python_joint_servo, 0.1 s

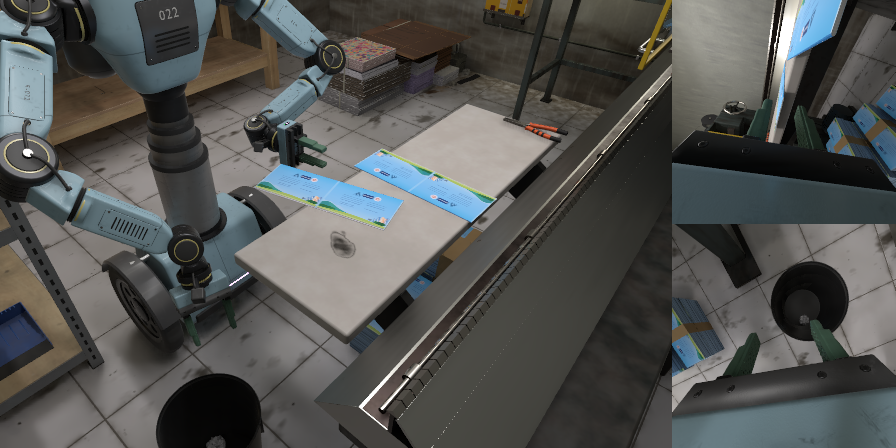R joints 56 37 -103 77 -139 48 -98, 482 -261 497, 33 -9 -94, -24 -97 0, 71. L joints 37 39 -102 115 -57 -96 18, 399 166 705, 99 10 0, 0 0 -100, 33. Torso joints 138. Camera 1091 -554 1315, -51 57 -64, 75 67 0
right.servo_j([0.985, 0.640, -1.798, 1.346, -2.417, 0.834, -1.715])
right.gripper.move(0.071)
left.servo_j([0.654, 0.684, -1.779, 2.002, -0.991, -1.674, 0.308])
left.gripper.move(0.033)
torso.move(0.138)

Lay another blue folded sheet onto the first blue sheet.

left.servo_j([0.637, 0.657, -1.869, 2.052, -1.095, -1.641, 0.285])
